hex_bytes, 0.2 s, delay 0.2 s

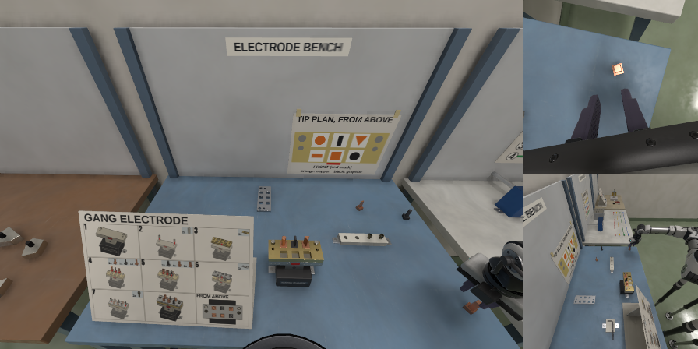R 521 530 190, 27 95 12, 40 0 -92, 30. Base. Camera 628, 0 63 78, 100 0 0

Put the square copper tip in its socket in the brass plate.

806818889800800800BA9800800800
